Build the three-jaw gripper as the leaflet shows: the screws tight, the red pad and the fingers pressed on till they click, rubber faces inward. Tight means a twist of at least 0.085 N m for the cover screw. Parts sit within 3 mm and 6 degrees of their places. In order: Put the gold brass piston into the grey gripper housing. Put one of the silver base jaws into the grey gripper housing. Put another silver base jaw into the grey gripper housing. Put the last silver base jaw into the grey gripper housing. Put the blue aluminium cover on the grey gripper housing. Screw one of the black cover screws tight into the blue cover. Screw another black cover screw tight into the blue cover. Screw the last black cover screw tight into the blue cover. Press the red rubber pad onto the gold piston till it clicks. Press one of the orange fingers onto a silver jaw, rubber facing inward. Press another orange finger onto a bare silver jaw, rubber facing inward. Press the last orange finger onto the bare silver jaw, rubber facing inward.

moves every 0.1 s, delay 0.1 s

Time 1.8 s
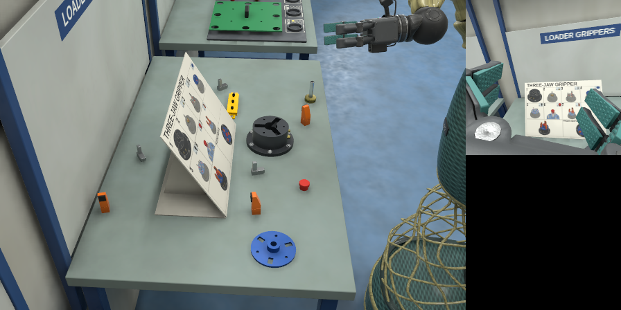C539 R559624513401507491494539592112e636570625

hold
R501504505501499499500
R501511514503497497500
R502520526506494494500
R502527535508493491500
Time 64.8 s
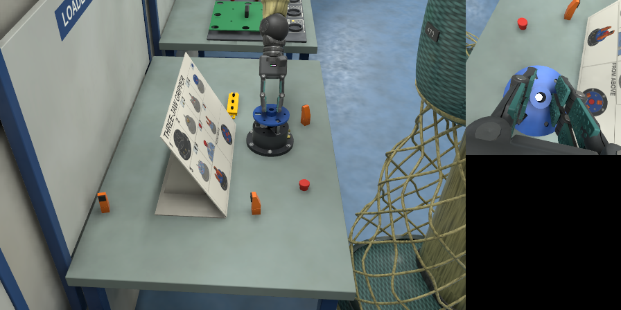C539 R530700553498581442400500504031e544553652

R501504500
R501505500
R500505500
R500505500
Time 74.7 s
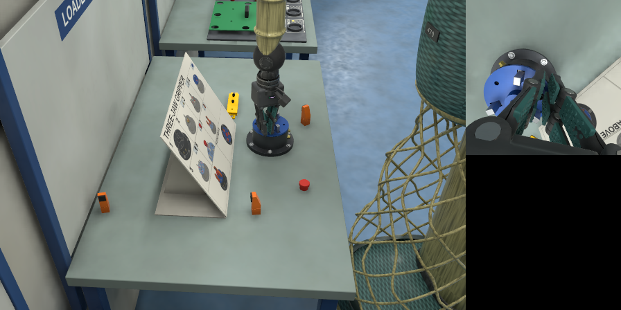C539 R526711542500600500408500462009e533533545

R500505500
R500503500
hold
R501502499
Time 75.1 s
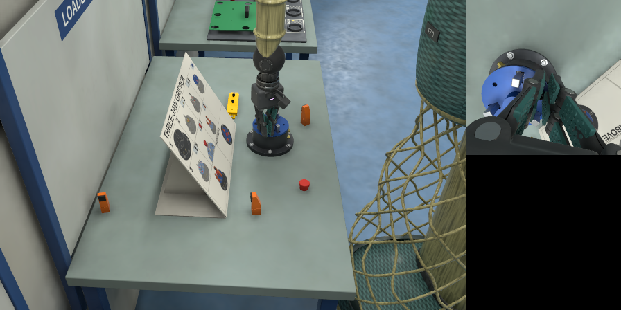C539 R525712542500600500408500462009e532534545

hold
hold
R498501499500521500500
R495501499499542500500
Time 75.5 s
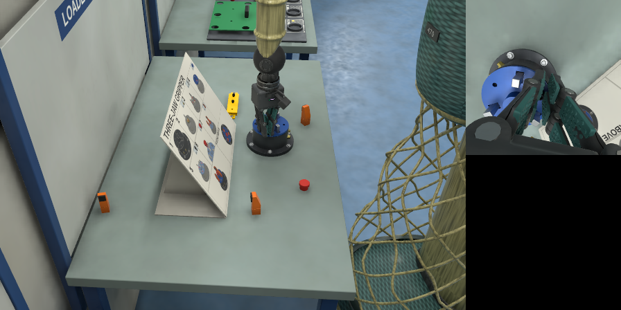C539 R526712542500600501406500466009e533534545

R493501500499549500500
R493500501500545500500
R495500501500529501500
hold
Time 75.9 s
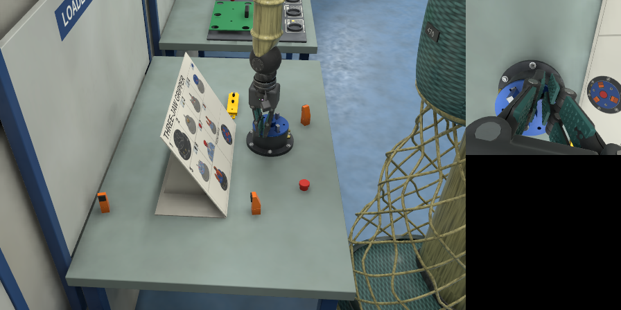C539 R524712542501600500405501532009e533535544

hold
R497500505500500500515
R497501507500500500503
R494500501
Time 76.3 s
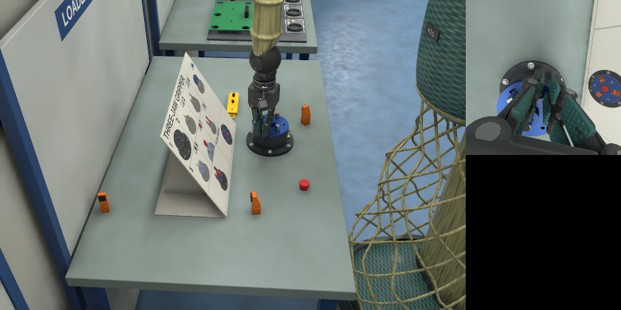C539 R523712543501600500407501536018e532535545

R495500490
R499499488
R505499492
R509500504
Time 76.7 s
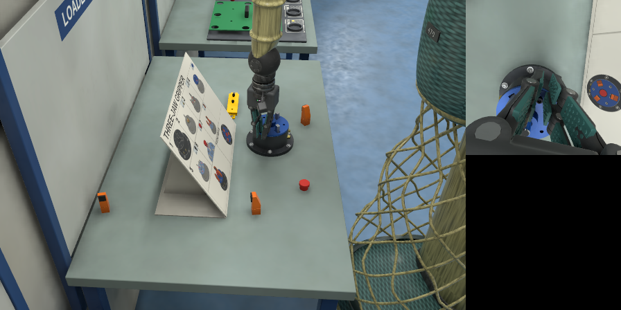C539 R523712540501600500407501536012e533535541

R509500513
R503500513500500500500
R495500507
R491500494
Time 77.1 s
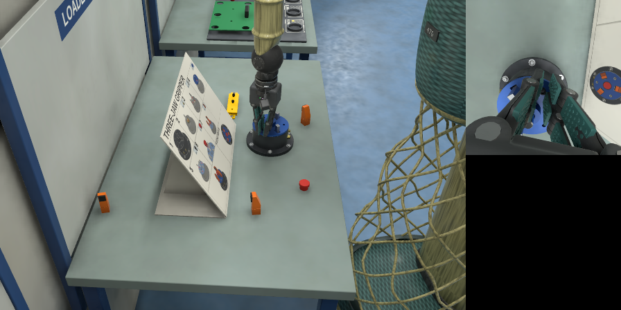C539 R524712544500600500406500535012e531535548

R491500486
R496499486
R505499493
R510499504
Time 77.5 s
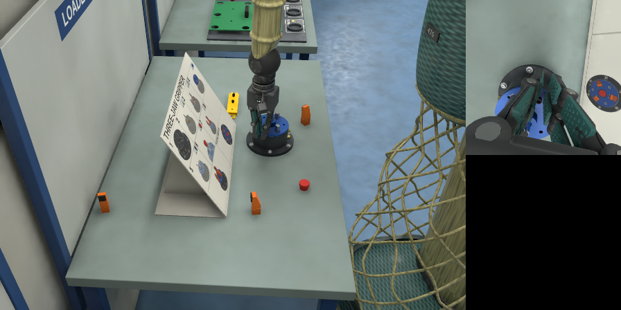C539 R523713540500600500406500535012e533535541

R509499513
R503499513
R495499507
R491499495
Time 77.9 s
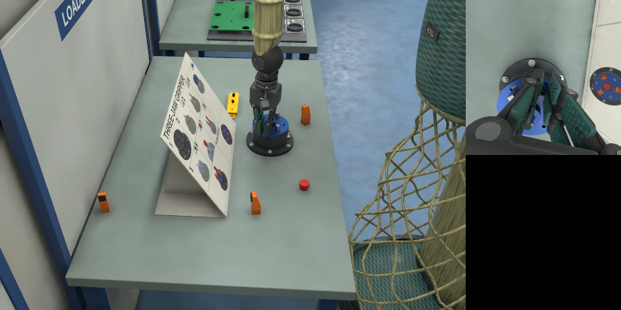C539 R524713544500600500406500535012e531535549

R491499486
R497499486
R505499493
R509499505
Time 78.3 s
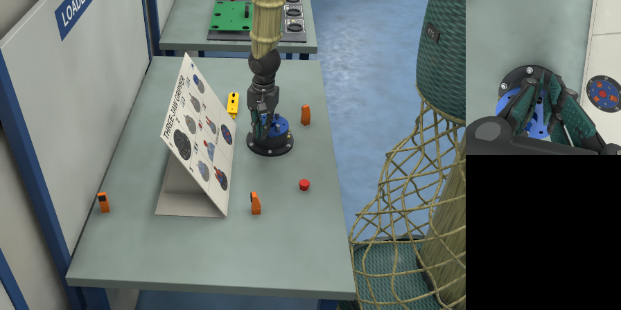C539 R523713540500600500406500535012e533535541

R509500513
R503500513
R495500507
R491500495
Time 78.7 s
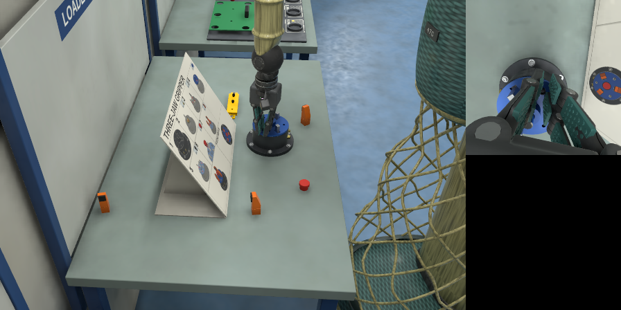C539 R524713544500600500406500535012e531535549

R491500486
R497500487
R505500493
R510500505
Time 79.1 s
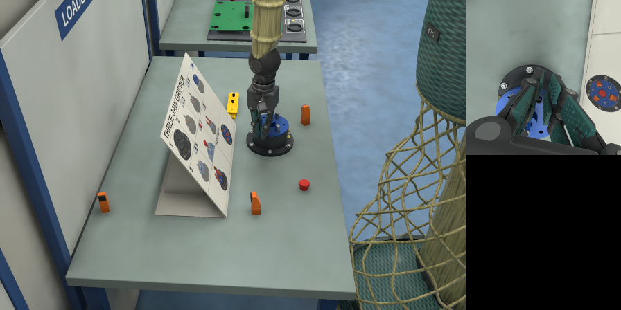C539 R523713540500600500406500535012e533535541

R509500513
R503500512
R495500506
R490499494
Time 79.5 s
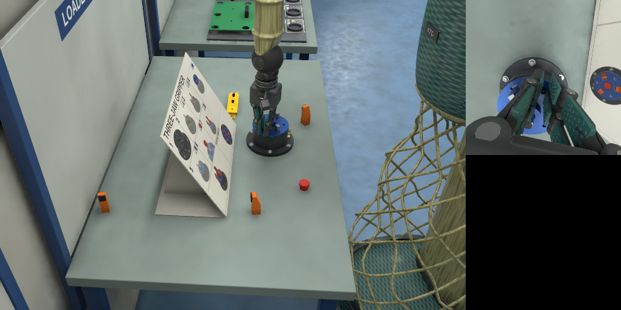C539 R524713544500600500406500535012e531535548

R491500486
R497500487
R505499493
R509500505
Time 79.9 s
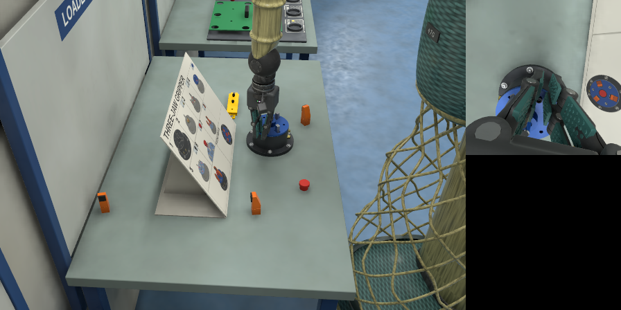C539 R523713540501600500406500535012e534535540

R510500513
R506503511
R501504506
R499503502
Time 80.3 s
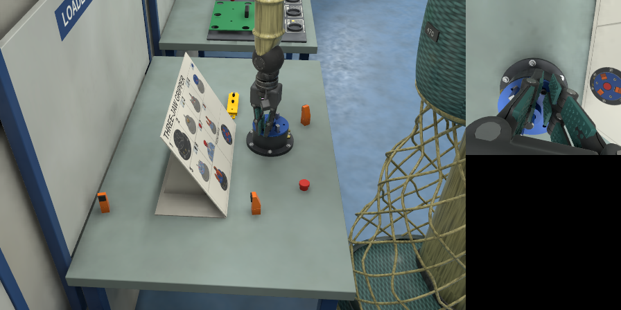C539 R524712544499600500406499535012e531535548

hold
hold
R497500502
R495498501
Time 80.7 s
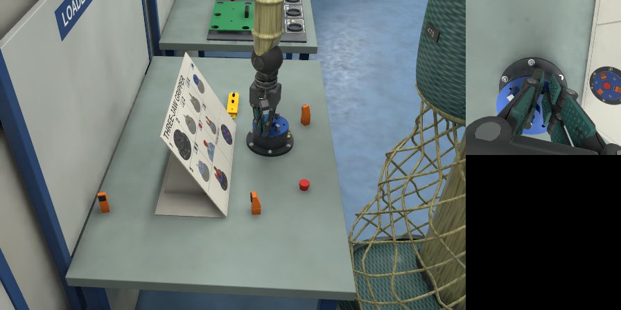C539 R524713544500600500406500535011e531535548

R492498493
R491498486
R497499486
R505500493
